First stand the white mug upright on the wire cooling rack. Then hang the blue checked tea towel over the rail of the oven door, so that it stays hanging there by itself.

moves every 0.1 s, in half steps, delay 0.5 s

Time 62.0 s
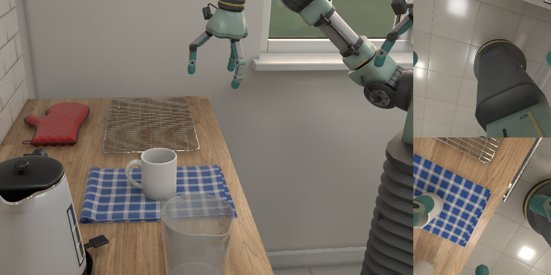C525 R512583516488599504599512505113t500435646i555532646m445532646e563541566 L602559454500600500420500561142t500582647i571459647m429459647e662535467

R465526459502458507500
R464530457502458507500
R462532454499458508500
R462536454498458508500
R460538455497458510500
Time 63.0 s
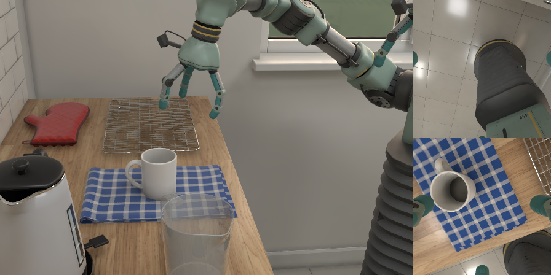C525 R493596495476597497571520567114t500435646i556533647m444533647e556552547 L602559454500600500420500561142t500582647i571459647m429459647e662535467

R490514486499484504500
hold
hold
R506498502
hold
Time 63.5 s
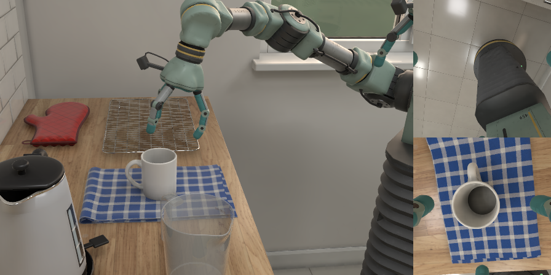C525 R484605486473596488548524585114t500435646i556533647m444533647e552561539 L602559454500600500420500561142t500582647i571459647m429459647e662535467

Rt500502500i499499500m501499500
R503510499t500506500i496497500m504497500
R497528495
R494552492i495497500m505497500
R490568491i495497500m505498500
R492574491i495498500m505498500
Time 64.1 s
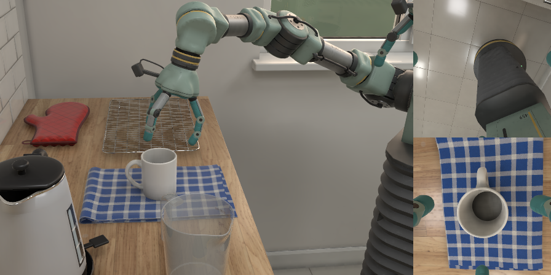C525 R482607484473595485541525588114t500435646i556533647m444533647e552563537 L602559454500600500420500561142t500582647i571459647m429459647e662535467

R496570494t500502500i495497500m505497500
R501560498t500503500i495497500m504497500e484538503
R504552501t500504500i495497500m504497500e485534508
R506538502t500504500i495497500m504497500
Rt500504500i496497500m505497500
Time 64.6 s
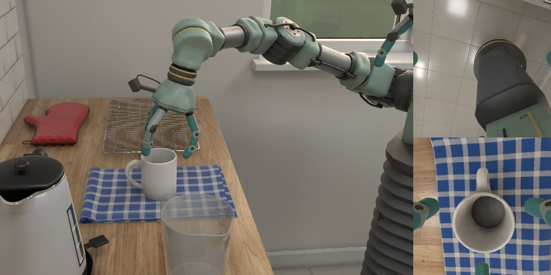C525 R480617482473595486541525588100t500441646i550529646m450529646e550567537 L602559454500600500420500561142t500582647i571459647m429459647e662535467

Rt500503500i496497500m505498500
Rt500504500i496498500m505498500
Rt500505500i496498500m500501500
Rt500505500i495498500m499500500
Rt500505500i500501500
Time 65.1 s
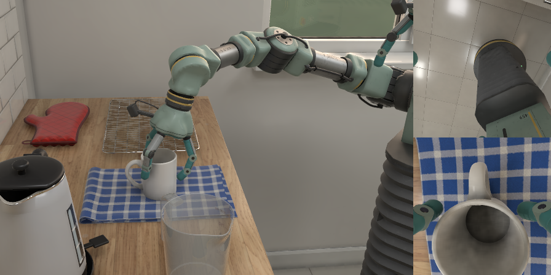C525 R479629481473595485541525588089t500445646i544525646m455526646e547574539 L602559454500600500420500561142t500582647i571459647m429459647e662535467

Rt500505500i501501500
R508494502t500505500
Rt500505500
Rt500506499i490494498m510495499
Rt500515496i477487494m522487495
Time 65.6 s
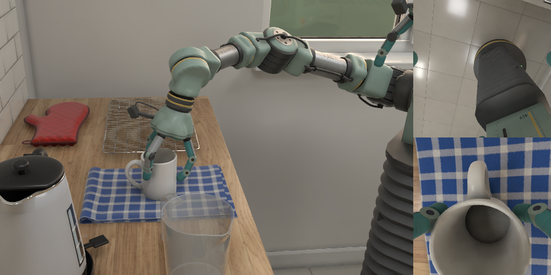C525 R479630481473595485541525588080t500451646i539523647m457525647e546574539 L602559454500600500420500561142t500582647i571459647m429459647e662535467

R506496502t500524493i467480488m533481489
Rt500524493i467481488m533482489
hold
hold
hold
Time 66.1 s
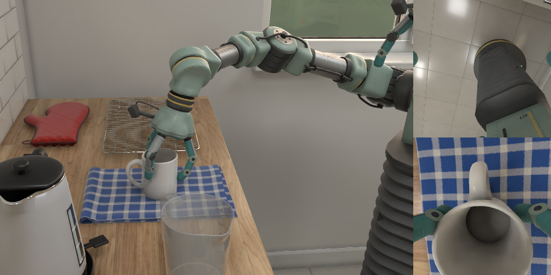C525 R479630481473595485541525588075t500457646i539523646m458524646e546574540 L602559454500600500420500561142t500582647i571459647m429459647e662535467

Ri468481488
hold
R504486501
R504472501
R506456502
R506444502
R508444502
R506450502
R506466502
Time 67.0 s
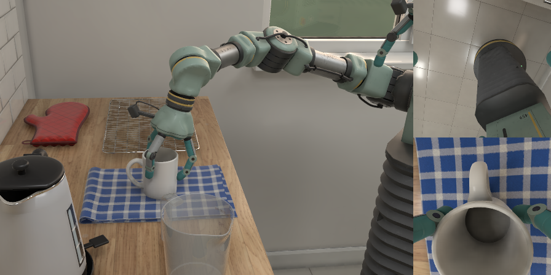C525 R479629482473595486541525588072t500459646i538522646m459523646e547573540 L602559454500600500420500561142t500582647i571459647m429459647e662535467

hold
R506492502
L506500502
hold
hold
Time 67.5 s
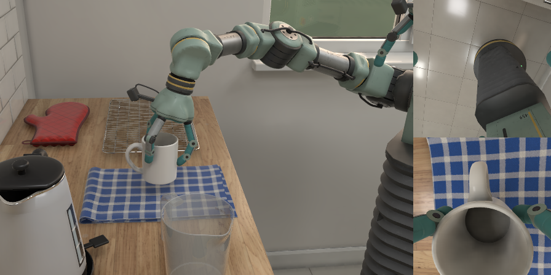C525 R479619481473595485541525588072t500459646i538522646m459523646e549570537 L602559454500600500420500561142t500582647i571459647m429459647e663535467

hold
hold
hold
R508496502
Ri469480488m533484490
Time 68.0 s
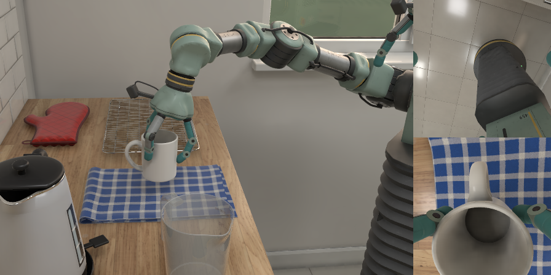C525 R479618481473595485541525588072t500459646i538522646m459523646e549569536 L602559454500600500420500561142t500582647i571459647m429459647e662535467

hold
R508494502
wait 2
R503494522
R500494546
R494494578
R491494600
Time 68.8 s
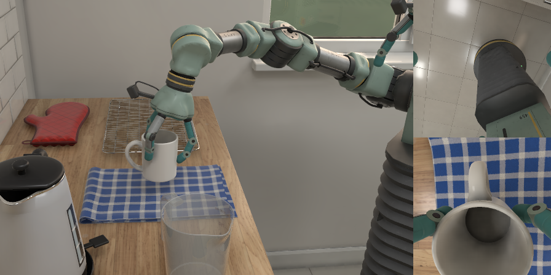C525 R479618481473595485541525588072t500459646i539522646m460523646e549569536 L602559454500600500420500561142t500582647i571459647m429459647e662535467

R487494618
R487494624e490506604
R488494629
R488494629
R488494629
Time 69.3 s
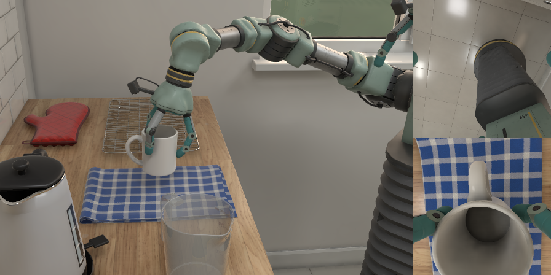C525 R479618488473595485541525588072t500459646i539522646m460523646e548567544 L602559454500600500420500561142t500582647i571459647m429459647e662535467

R486494628
R485494630i467481488m532483489
R486494628
R488496622
R490498608
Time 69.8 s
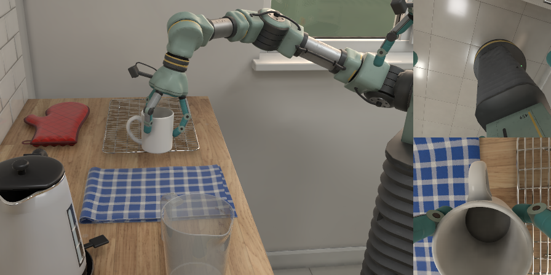C525 R474618518473595485541526587072t500459646i539522646m460523646e546567568 L602559454500600500420500561142t500582647i571459647m429459647e662535467

R492504584
R496512559
R499522535
R502526520e498530514
R505528510e495526509
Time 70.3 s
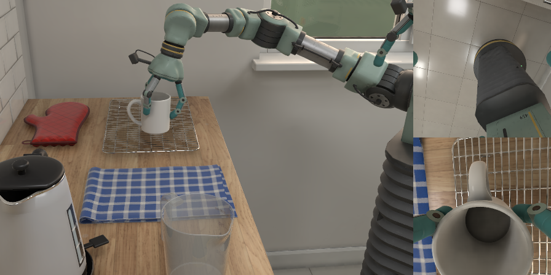C525 R470618546473595485541526588072t500459646i539522646m460523646e548571587 L602559455500600500420500561142t500582647i571459647m429459647e662535467

R505526504
R506516502
hold
hold
hold
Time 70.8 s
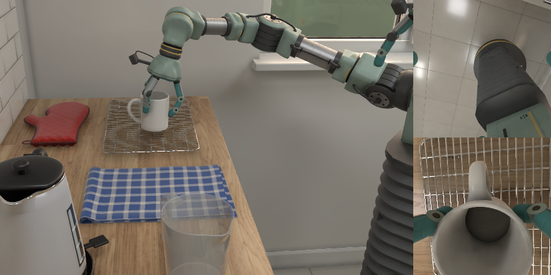C525 R469623556473595485541525588072t500459646i539522646m460523646e549575594 L602559454500600500420500561142t500582647i571459647m429459647e662535467

hold
R502500501t500517496i474486492m524486493
Rt500506499i491495499m508495499
Rt500499500i501500500m499500500
Rt500498500i502501500m498501500
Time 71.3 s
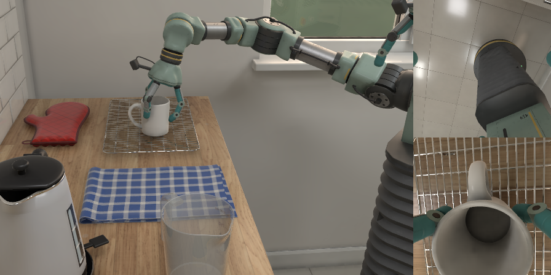C525 R469626557473595486541525588072t500459646i539522646m460523646e549578595 L602559454500600500420500561142t500582647i571459647m429459647e662535467

Rt500497500i502502500m498502500
Rt500497500i503502500m497502500
Rt500486500i510506500m490507500
Ri509506500m491505500
Rt500490500m495503500
hold
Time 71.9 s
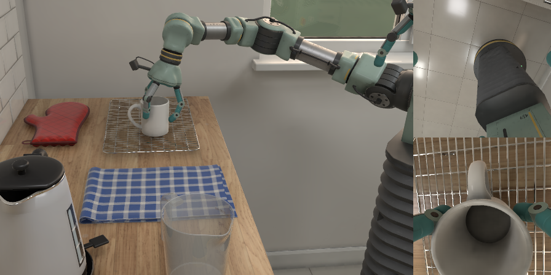C525 R469626557473595486541525588077t500456646i541522646m458524646e549578595 L602559454500600500420500561142t500582647i571459647m429459647e662535467

hold
hold
hold
hold
hold
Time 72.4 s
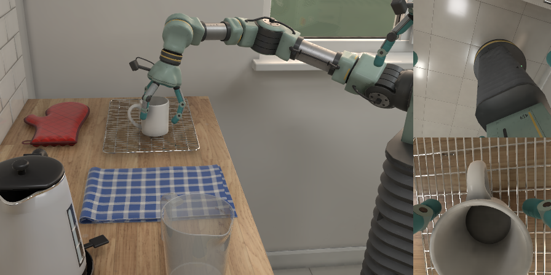C525 R468627557473595485541525588100t500443646i550528646m450529646e549578595 L602559454500600500420500561142t500582647i571459647m429459647e662535467

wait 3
R506472502
R510446503
R513414504
R518400504
R523402495502494501500
R524418483503486499500
R526446473505472497500
R524470466505462497500
R523488461508458496500
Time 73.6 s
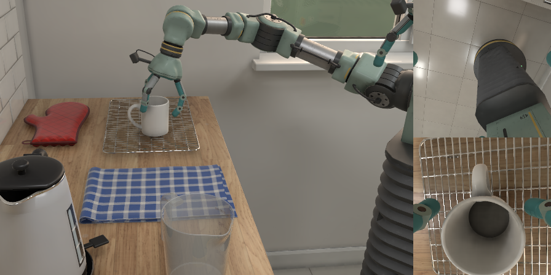C525 R469619557473595485541525588101t500442646i550529646m450529646e549574594 L602559454500600500420500561142t500582647i571459647m429459647e662535467

R524498457508456496500
R525500454508456496500
R528502452507454498500e489502469
R528502452506454496500
R528504452506454496500
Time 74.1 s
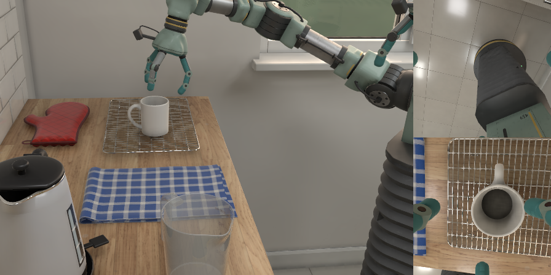C525 R473604553476596484529523593101t500442646i550529646m450529646e551565589 L602559454500600500420500561142t500582647i571459647m429459647e662535467

R526504452506456496500
R526506452507456498500
R525508454507456498500
R527510454508454496500
R528510452508454496500
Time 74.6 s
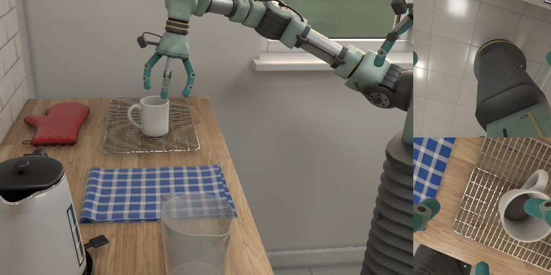C525 R478605543485597483495517598101t500442646i550529646m450529646e550563582 L602559454500600500420500561142t500582647i571459647m429459647e662535467

R531512451507454498500
R532516447506456502500
R534520446505456504500
R534522446505456504500
R536522447507454504500
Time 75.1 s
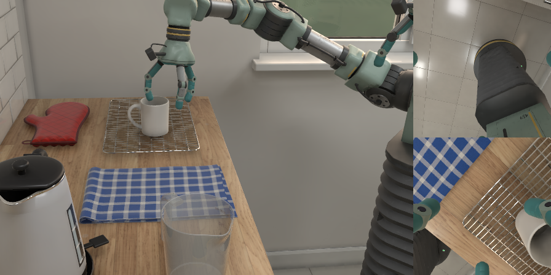C525 R483606533492598484466513593101t500442646i550529646m450529646e549562574 L602559454500600500420500561142t500582647i571459647m429459647e662535467

R536524447507454504500e494510473
R536526447506456506500
R534528446504456506500
R534528448505456504500
R536528447507454504500
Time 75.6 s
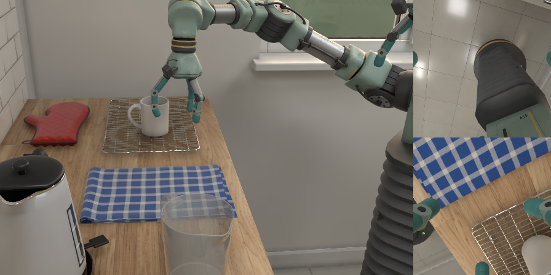C525 R490611520498599488433507574101t500442646i550529646m450529646e549562568 L602559454500600500420500561142t500582647i571459647m429459647e662535467

R536528447507454504500
R536528447507456504500
R534528448505456504500
R534528448505456504500
R534528448504456506500
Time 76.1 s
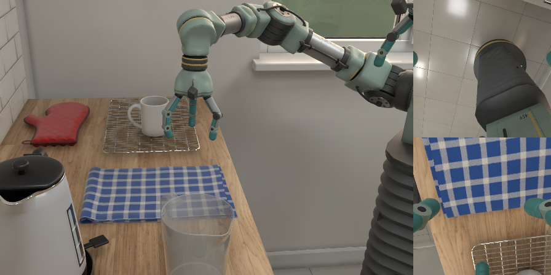C525 R497618508497600492412501547101t500442646i550529646m450529646e548562564 L602559454500600500420500561142t500582647i571459647m429459647e662535467

R532526452506458506500
R531522457505464504500
R523516468503472503500
R517510478502480501500
R512504489
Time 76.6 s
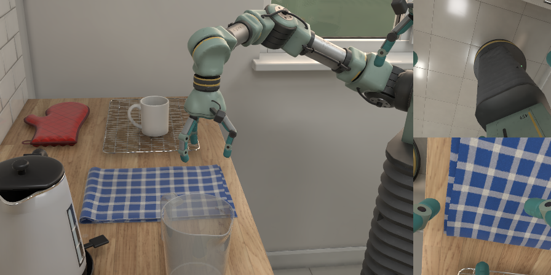C525 R503625496496600496401497513101t500442646i550529646m450529646e548563556 L602559454500600500420500561142t500582647i571459647m429459647e662535467

hold
hold
hold
R502512501t500507500i495497500m505497500e493518496
R501528503499498502500
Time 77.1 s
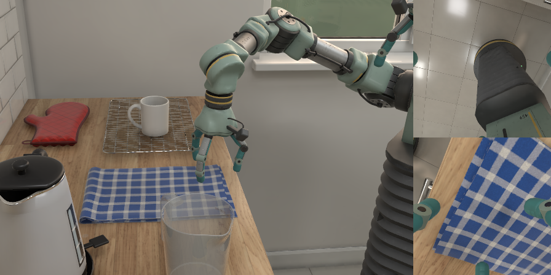C525 R509630487494600499401494487101t500442646i550529646m450529646e549564549 L602559454500600500420500561142t500582647i571459647m429459647e662535467

R501542504m505497500
R501546503t500502500i495497500m505497500
R501544503500498500500i495497500
R501538503t500503500
R501524503t500504500i496498500m504498500
Rt500509500i490495499m510494499
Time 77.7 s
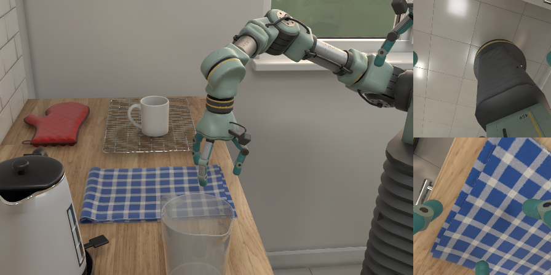C525 R509633487494600499401494485093t500447646i548527646m453527646e548565549 L602559454500600500420500561142t500582647i571459647m429459647e662535467

Rt500503500i497498500m503498500
Rt500502501i502501501m499500501
Ri505503501m495502501
Rt500500501i505503501
Ri504502500m496502501
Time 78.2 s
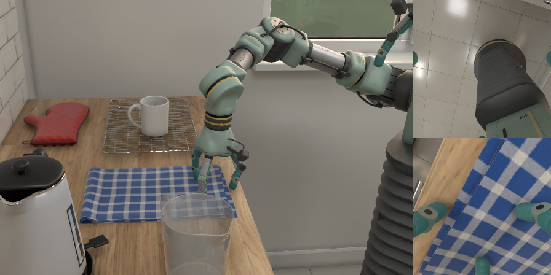C525 R509642487494600499401494484083t500450646i542524646m458525646e546570549 L602559454500600500420500561142t500582647i571459647m429459647e662535467

hold
Rt500501500i501501499m499501500
Rt500505500i496498500m504498500
R499502502
R496502501i496497500m504497500
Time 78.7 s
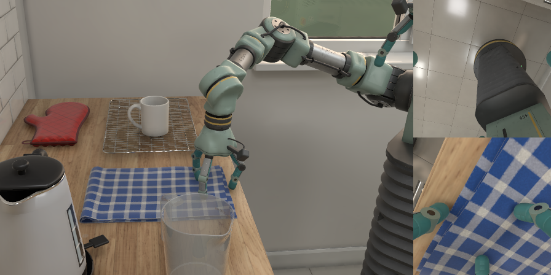C525 R509642487495600499401494484080t500452647i542524647m460523647e546570549 L602559454500600500420500561142t500582647i571459647m429459647e662535467

Rt500505500i496497500m504497500
R496502499t500505500i496497500m505498500
R496502499i496498500m505498500
R496502501t500505500i495498500m505498500
R496502501t500505500i495498500m505498500
R496502501t500505500i495498500m505498500
R496502501t500505500i495498500m505498500
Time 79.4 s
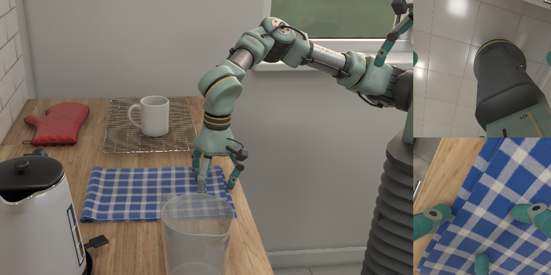C525 R508642487495600499401494484073t500454647i539522647m462521647e546570549 L602559454500600500420500561142t500582647i571459647m429459647e662535467

R496502501t500505500i495498500m505498500
R496502501t500505500i495498500m505498500
R496502499t500506500i495497500m505498500
R496502499t500506500i495497500m505498500
R496502499t500506500i495497500m505498500
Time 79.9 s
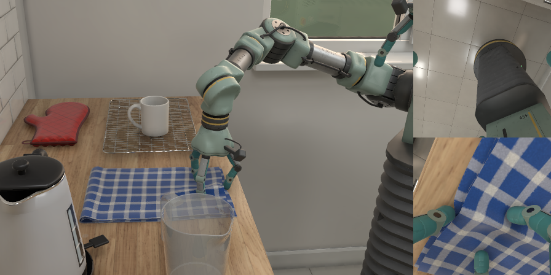C525 R507642487494600499401494484062t500459647i533519647m467518647e546570548 L602559454500600500420500561142t500582647i571459647m429459647e662535467

R496502501t500506500i495497500m505498500
R497502501t500506500i495498500m505498500
R497502501t500506500i495498500m505498500
R497502501t500506500i494498500m505498500
Rt500506500i494497500m505498500
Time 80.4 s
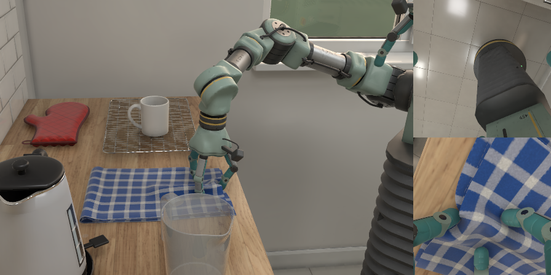C525 R506642487494600499401494484050t500466647i528516647m472515647e546571547 L602559454500600500420500561142t500582647i571459647m429459647e662535467

Rt500506499i494497499m505498500
Rt500507499i494497499m505498500
Rt500507499i494497499m505498500
R504502501m505498500
Rt500506500i495497500m506497500
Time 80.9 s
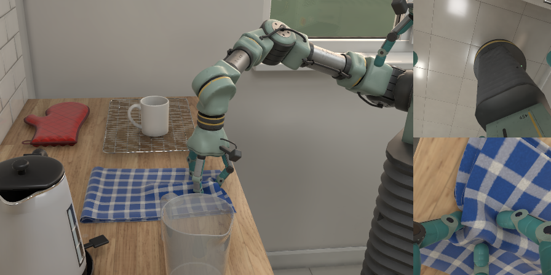C525 R505642487494600498402494484039t500472647i524513647m476513647e546571546 L602559454500600500420500561142t500582647i571459647m429459647e662535467

Rt500505500i495497500
Rt500506500i494497499m502499499
Rt500506500i493496499
Rt500506500i498498499
Rt500507499
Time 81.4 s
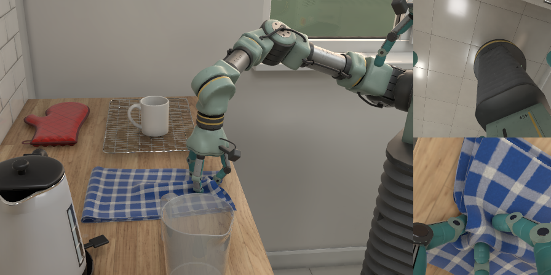C525 R504641487494600498402493484026t500481647i518510647m480511647e546571546 L602559455500600500420500561142t500582647i571459647m429459647e662535467

Rt500510494i487492493m513493494
Rt500518489i476485485m524486487
Rt500524484i468480476m532482478
Rt500520487m528485481
Ri471483478
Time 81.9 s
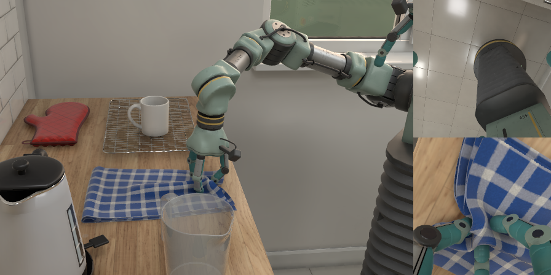C525 R504641486494600498402493484020t500486648i515510648m481511647e546571546 L602559454500600500420500561142t500582647i571459647m429459647e662535467

hold
Rm525486482
hold
hold
hold
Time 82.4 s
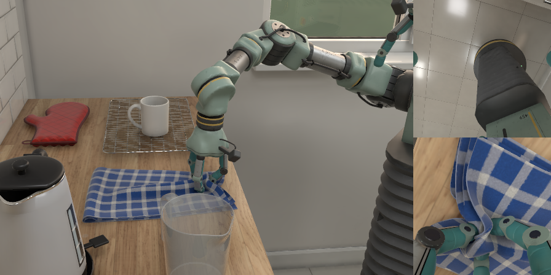C525 R504642486494600498402494484007t500493644i511507646m488506644e546571546 L602559454500600500420500561142t500582647i571459647m429459647e662535467

hold
R507484504502502501500
R513462506501506498500
R520430509501508498500
R526404510501512498500e518458508
R532386512501514498500e521452507
R534380513501516498500
R535378515501516498500
R538380520501516498500
R544384527499516497500
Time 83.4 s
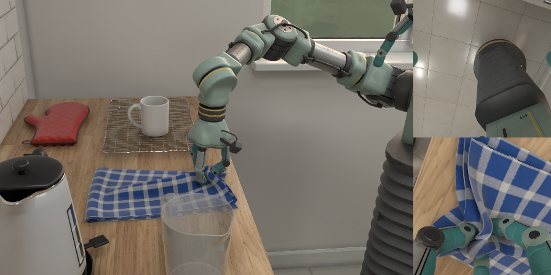C525 R505637487494600499401494486006t500493644i510507646m488506644e547568547 L602559454500600500420500561142t500582647i571459647m429459647e662535467

R552390536499516496500
R562400549501516496500
R571410561501516498500e532454559
R580424572501514498500e527464578
R586436580501512498500
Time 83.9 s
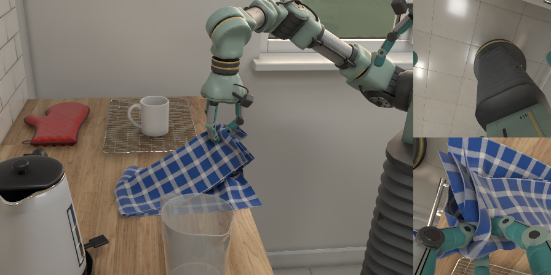C525 R513609491496600500400496499006t500493644i511507646m488506644e553555550 L602559454500600500420500561142t500582647i571459647m429459647e662535467

R589450588501512496500
R591460590501512496500
R586468597501512496500
R578474603501512498500e526510603
R567484612501510498500e523522606
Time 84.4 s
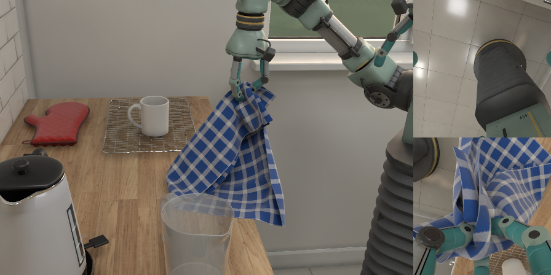C525 R525590501498600499401498510006t500493644i511507646m488506644e561543563 L602559454500600500420500561142t500582647i571459647m429459647e662535467

R557492617e524530607
R546498624e527536605
R537504625
R528510627
R524512628e557536598
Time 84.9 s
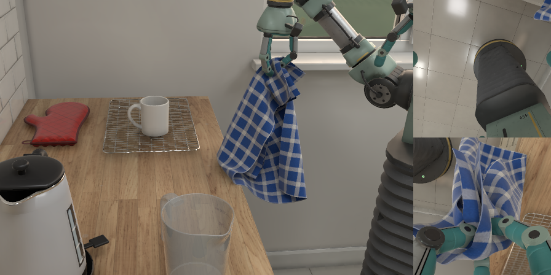C525 R545582524499600499402499520006t500493644i511506646m488506644e568540586 L602559454500600500420500560142t500582647i571459647m429459647e662535467

R520512622e574520589
R519512616e587506576
R516508593
R513506571
R507502542
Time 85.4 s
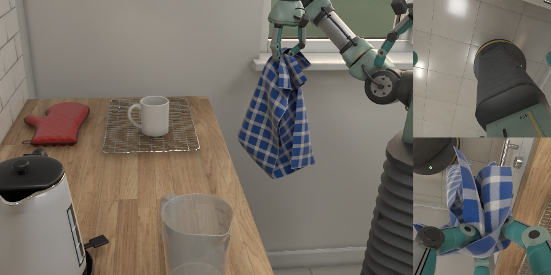C525 R554583552500600499402500521006t500493644i511506646m488506644e575549611 L602559455500600500420500561142t500582647i571459647m429459647e662535467

hold
hold
hold
hold
hold
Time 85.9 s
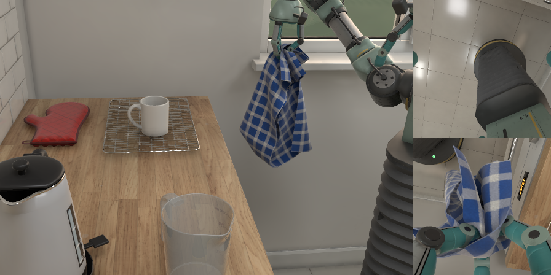C525 R557585573500600499402500521006t500493644i511506646m488506644e591553628 L602559455500600500420500561142t500582647i571459647m429459647e662535467

hold
hold
hold
hold
hold
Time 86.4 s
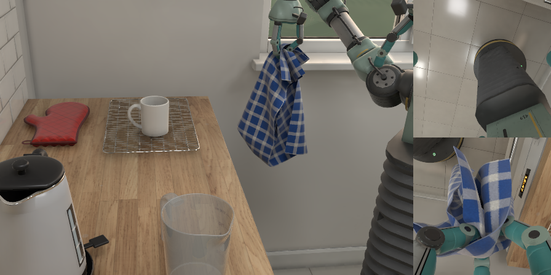C525 R557586575500600500402500521006t500493644i511506646m488506644e593553629 L602559454500600500420500561142t500582647i571459647m429459647e662535467

hold
hold
hold
hold
hold
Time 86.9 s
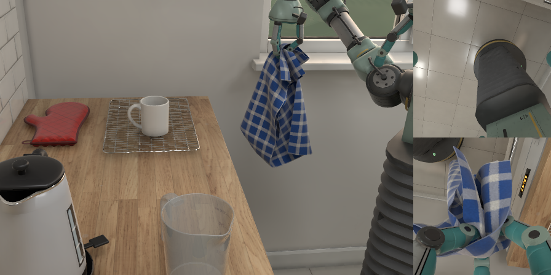C525 R557586575500600500402500521006t500493644i511506646m488506644e593553629 L602559454500600500420500561142t500582647i571459647m429459647e662535467

hold
hold
hold
hold
hold
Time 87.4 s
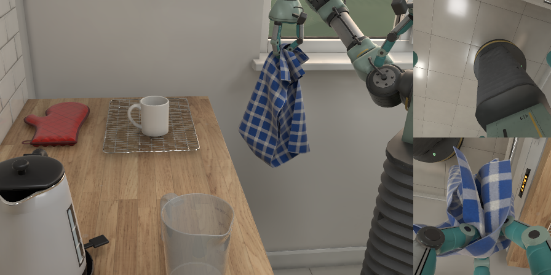C525 R557586575500600500402500521006t500493644i511506646m488506644e593553629 L602559454500600500420500561142t500582647i571459647m429459647e662535467

hold
hold
hold
hold
hold
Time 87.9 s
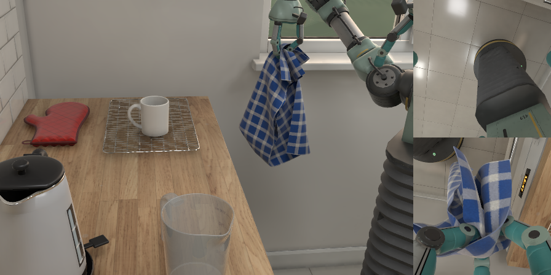C525 R557586575500600500402500521006t500493644i511506646m488506644e593553629 L602559454500600500420500561142t500582647i571459647m429459647e662535467

hold
hold
hold
hold
hold
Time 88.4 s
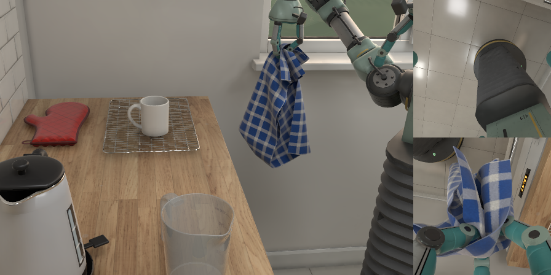C525 R557586575500600500402500521006t500493644i511506646m488506644e593553629 L602559454500600500420500561142t500582647i571459647m429459647e662535467

hold
hold
hold
hold
hold
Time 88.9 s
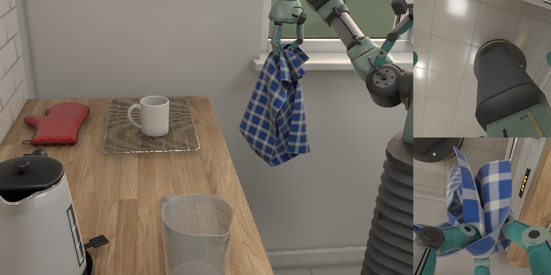C525 R557586575500600500402500521006t500493644i511506646m488506644e593553629 L602559454500600500420500561142t500582647i571459647m429459647e662535467

hold
hold
hold
hold
hold
